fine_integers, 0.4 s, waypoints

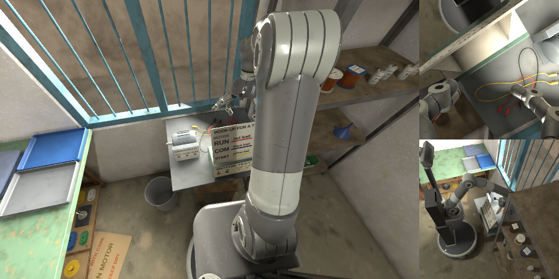R 545 -70 294, -19 6 -98, 51 86 -4, 85, tips 0 -63 176, 30 124 157, 0 45 176, -30 124 157. Base. Camera 13 147 869, 58 -8 -81, -13 -99 0
54498,-7039,29421,-7879,-28322,-144,8506,0,-6288,17591,3034,12438,15659,0,4548,17560,-3034,12437,15661,0,0,0

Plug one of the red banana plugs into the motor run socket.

57093,-700,21262,-12123,-26163,-1399,5234,0,-4741,17292,3034,12425,15672,0,2588,15998,-3034,12425,15672,2,0,0
